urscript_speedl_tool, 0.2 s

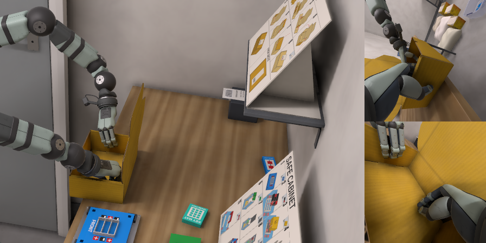R -112 1017 1201, 6 97 24, 92 -15 36, 0, tips 12 34 103, 18 41 105, 4 39 103, -10 40 101. L -131 998 1367, 31 94 -15, 9 13 99, 4, tips 13 -33 102, 18 -49 104, 3 -51 104, -10 -52 101. Base. Camera 1812, 6 54 84, 99 -10 0

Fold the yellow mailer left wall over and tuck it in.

speedl(in_tool([0.001, -0.002, -0.001, 0.00, 0.00, 0.00]), a=5) # right
rq_move(255) # right
set_thumb([0.000, 0.000, 0.000]) # right
set_index([0.000, 0.000, 0.000]) # right
set_middle([0.000, 0.000, 0.000]) # right
set_ring([0.000, 0.000, 0.000]) # right
speedl(in_tool([-0.008, 0.002, 0.022, -0.18, -0.31, 0.07]), a=5) # left
rq_move(255) # left
set_thumb([-0.001, 0.023, 0.011]) # left
set_index([-0.001, -0.014, 0.007]) # left
set_middle([0.000, -0.007, 0.002]) # left
set_ring([0.000, -0.006, 0.002]) # left
set_base([0.000, 0.000, 0.00])
